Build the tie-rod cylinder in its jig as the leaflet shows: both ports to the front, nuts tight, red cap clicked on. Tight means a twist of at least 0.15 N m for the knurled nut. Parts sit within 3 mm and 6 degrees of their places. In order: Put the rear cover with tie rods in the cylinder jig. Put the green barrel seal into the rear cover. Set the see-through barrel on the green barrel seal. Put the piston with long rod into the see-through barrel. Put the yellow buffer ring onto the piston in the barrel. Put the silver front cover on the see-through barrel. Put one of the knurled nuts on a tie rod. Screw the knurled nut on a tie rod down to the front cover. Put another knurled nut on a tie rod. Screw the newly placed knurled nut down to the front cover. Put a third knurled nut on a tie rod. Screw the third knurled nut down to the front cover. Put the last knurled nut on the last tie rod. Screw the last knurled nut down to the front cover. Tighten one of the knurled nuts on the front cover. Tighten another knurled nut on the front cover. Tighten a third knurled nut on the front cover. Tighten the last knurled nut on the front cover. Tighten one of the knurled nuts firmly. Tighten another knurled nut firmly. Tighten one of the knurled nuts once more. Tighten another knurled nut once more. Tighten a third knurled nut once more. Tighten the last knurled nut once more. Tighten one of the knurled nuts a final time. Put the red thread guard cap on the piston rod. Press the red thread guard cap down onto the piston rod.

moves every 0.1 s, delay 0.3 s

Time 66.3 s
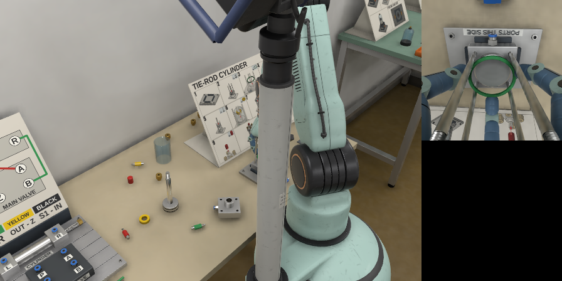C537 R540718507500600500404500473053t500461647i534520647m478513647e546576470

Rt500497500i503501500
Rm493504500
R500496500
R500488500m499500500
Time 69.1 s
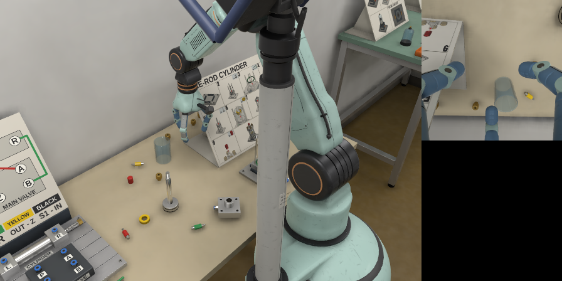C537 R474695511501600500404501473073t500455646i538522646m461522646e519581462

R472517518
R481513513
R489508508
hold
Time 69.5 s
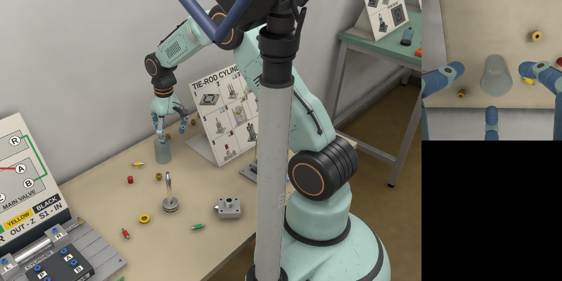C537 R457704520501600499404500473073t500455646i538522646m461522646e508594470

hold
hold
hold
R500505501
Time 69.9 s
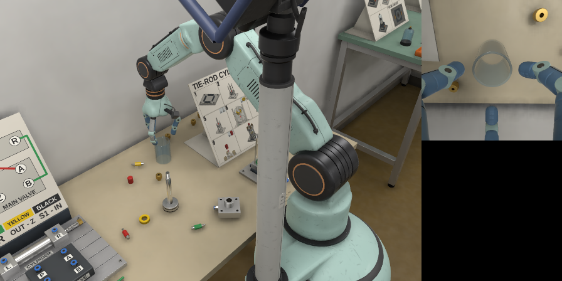C537 R453707523500600500404500473073t500455646i538522646m461522646e506597472

R500510501
R500513500
R500513499
R500512499
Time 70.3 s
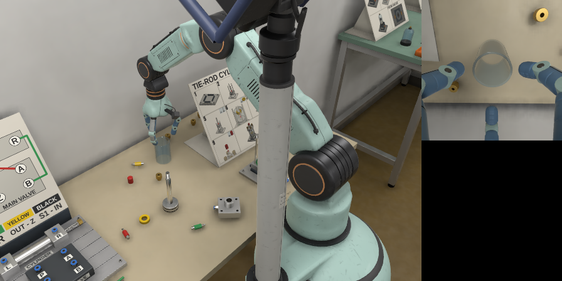C537 R454708523500600500404500473073t500455646i538522646m461522646e506598473

R500509500
R500505500
hold
hold
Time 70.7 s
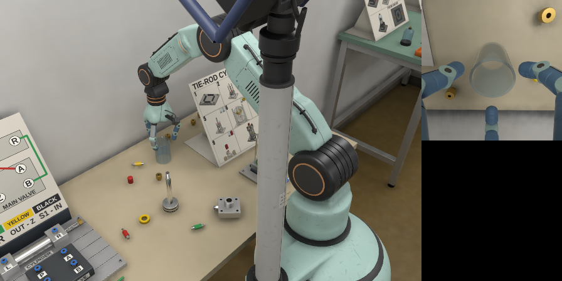C537 R454713523500600500404500473073t500455646i538522646m461522646e504601474

Rt500505500i496497500m504498500
hold
Rt500505500m504498500
Rt500505500i496498500m504498500
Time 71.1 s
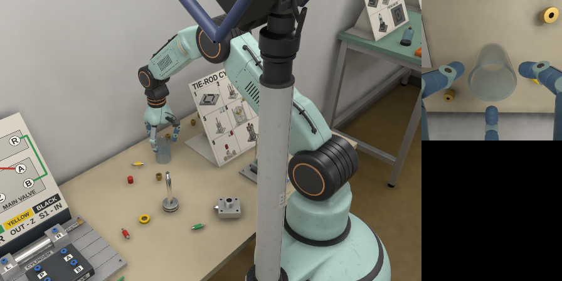C537 R454714523500600500404500473072t500456646i538522646m462522646e504601474

Rt500505500i496498500m504498500
Rt500505500i496498500m504498500
Rt500499500i501500500m504497500
Rt500499500i501500500m504497500
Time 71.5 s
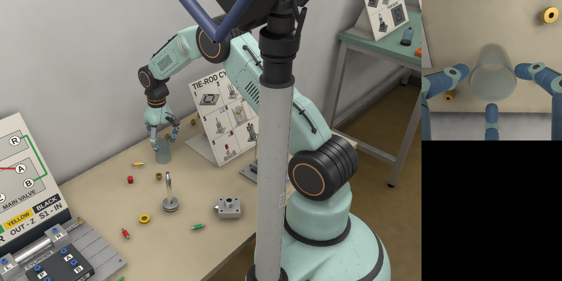C537 R454714523500600500404500473059t500463647i533519646m467519646e504601474

Rm504498500
Rm504498500
Rm504498500
Rm504498500
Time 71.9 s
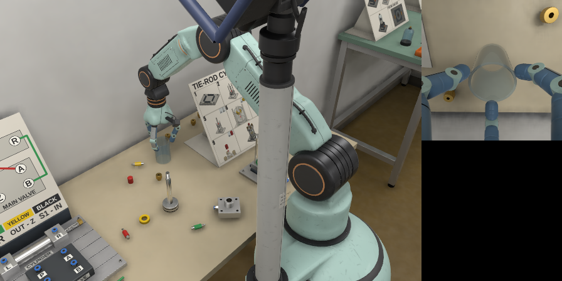C537 R454714523500600500404500473057t500462647i534520647m471516646e504601474

Rm504498500
Rm504498500
Rm504498500
Rt500501500i499499500m501499500
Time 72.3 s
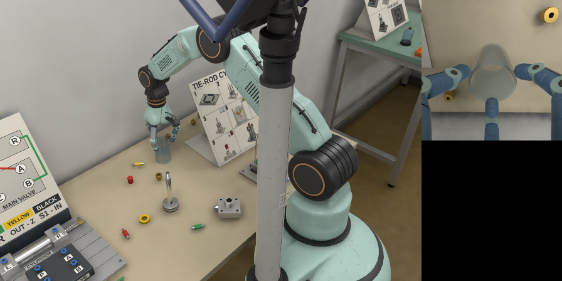C537 R454714523500600500404500473054t500462647i534520647m476514646e504601474

Rt500505499i494497499m504497498
Rt500508499i490495498m507495497
hold
R500498500t500507498i491494498m508496497
R501491500
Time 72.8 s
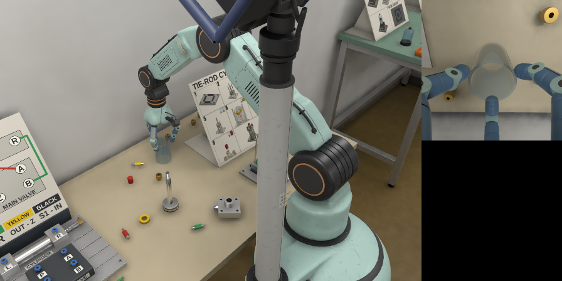C537 R454714523500600500404500473051t500463647i533519647m478513646e504601474

R503483498
R511473493
R520467488
R527462484
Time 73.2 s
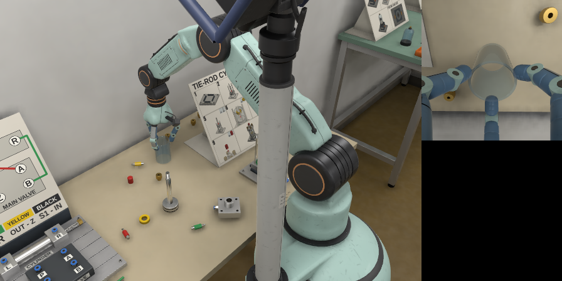C537 R454712523500600500404500473050t500464646i532519647m478513646e506598473

R532461482
R534460481
R535461481
R536463482
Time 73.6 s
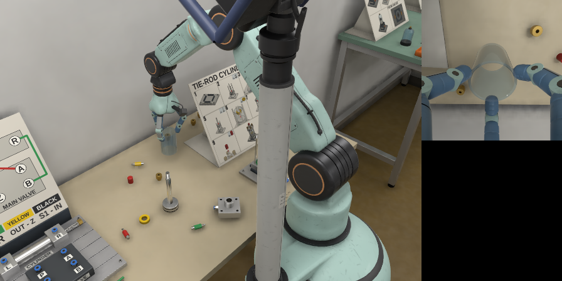C537 R463697517499600500404499473050t500464646i532519647m478513646e516584464

R539465482
R543468484
R547473485
R550480489
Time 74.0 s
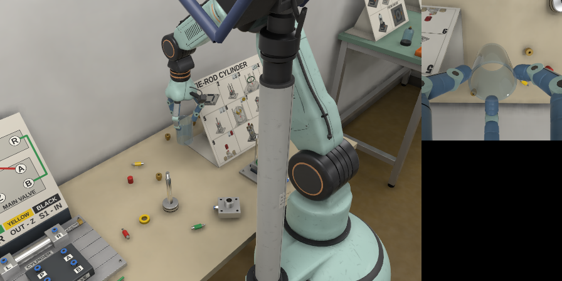C537 R481679508499600501404499473050t500464646i532519647m478513646e530571452

R552487493
R553493497
R555498500
R555503504
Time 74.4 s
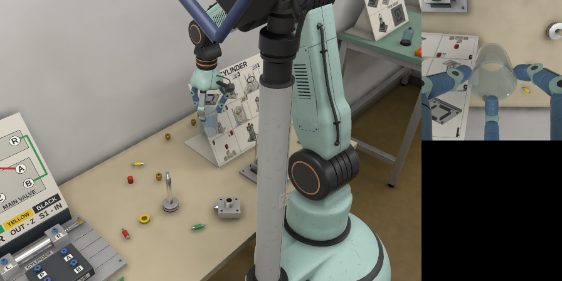C537 R499670504499600500404499473050t500464646i532519647m478512646e544564440

R553506507
R549508508m508497498
R542508508
R531507507
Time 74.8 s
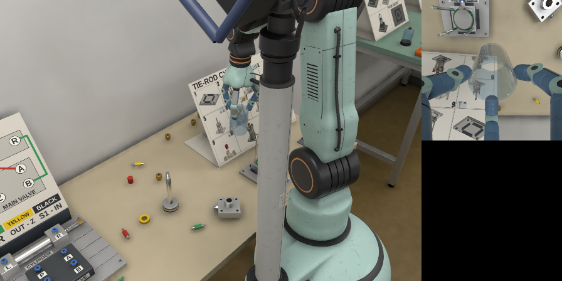C537 R522670504499600500404499473050t500464646i532519647m478512646e551562435

R520506505
R510503502
hold
hold
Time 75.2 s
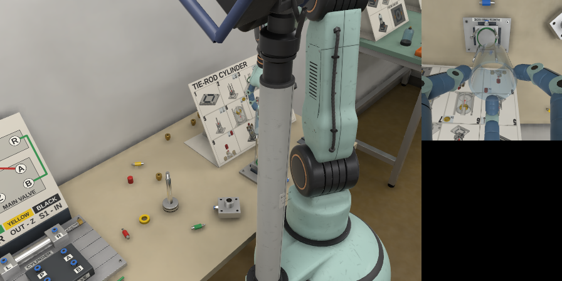C537 R539674507499600500404499473050t500464646i533519647m479513647e553562436

R500500501500500499500
R500500501
hold
hold
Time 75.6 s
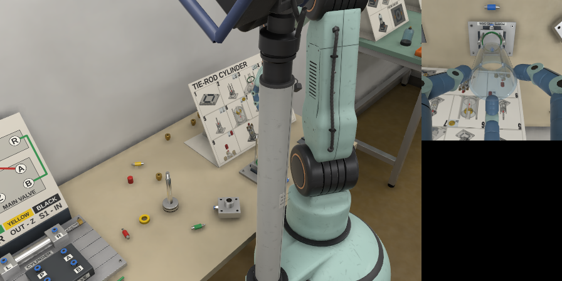C537 R540674507500600500404500473050t500464646i533519647m479513647e553562436

R500503500
R500507500500501501500
R500508501
R500507501500500501500
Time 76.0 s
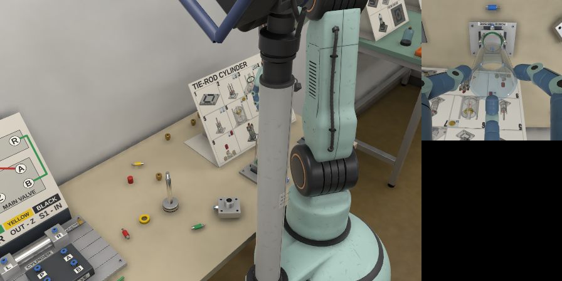C537 R540674507500600500404500473050t500464646i533519647m479513647e552562437

R500507500
R500506500
R500503500
hold
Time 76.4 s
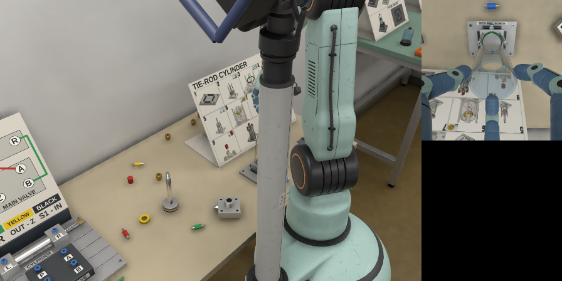C537 R540678508499600500404499474050t500464646i533519647m479513647e552563439

hold
R500508499
R500516499
R500522500
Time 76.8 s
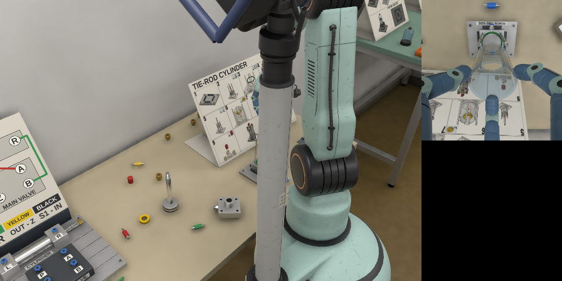C537 R540679508499600500404499474050t500464646i533519647m479513647e552563440

R500525500
R501526499
R501526500
R500526500
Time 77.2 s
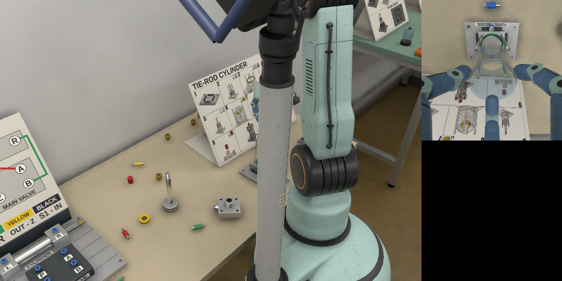C537 R540687507499600499404499474049t500464646i533519647m479513647e551565446

R500525500
R500520500
R500514500
R500509500
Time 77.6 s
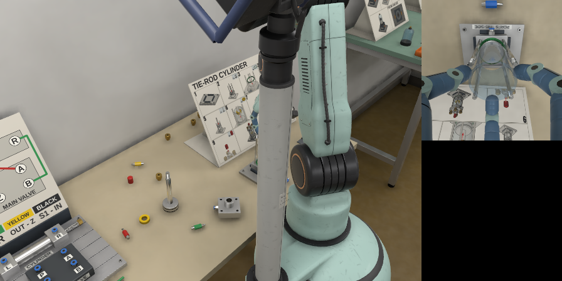C537 R540699507499600499404499474049t500464646i533519647m479513647e549568454

R500508500
R500507500
R500506500
hold
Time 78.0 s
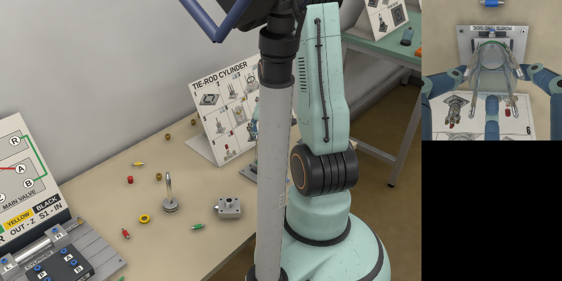C537 R540704507499600500404499474049t500464646i533519647m479513647e548570458

R500502500
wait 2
R500501500t500503500i495497499m504498499
R500499500t500499500i499500500m501500500
R500493500t500498500i502501500m498501500
R500485500t500496500i503502500m496502500
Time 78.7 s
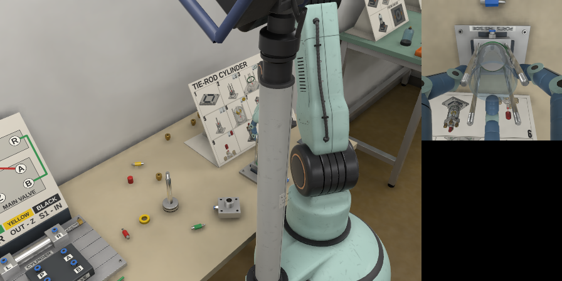C537 R540705507499600500404499474050t500464646i533519647m479513647e548570459

R500478500t500490500i509505500m485508500
R500475500t500489500i510506500m481511500
R499474500t500493500i505503500m485509500
R496477498t500507500i493496499m505497499
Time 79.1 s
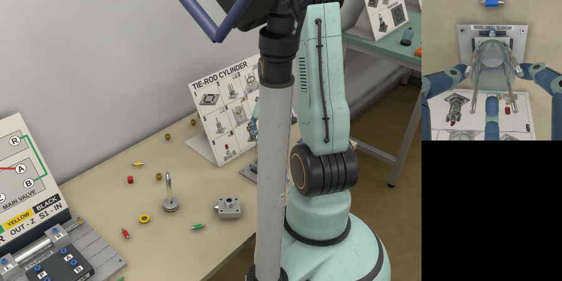C537 R540699507499600500404499474060t500459646i537521647m474516647e549568455

R488484493t500512500i490494499
R478490487t500512500i490494500m511493500
R468496481t500512500i490494500
R460499477t500505500i491494500m504497500
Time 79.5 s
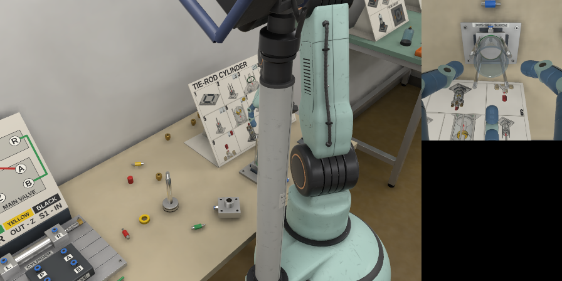C537 R538690506499600500404499474064t500459647i536521646m467519647e550565446

R457501474t500505500i496497500m504498500
R456503473t500503500i496498500
R455503474t500504499i497498499m505497498
R454502474499500500500t500502500i498499500m501499500
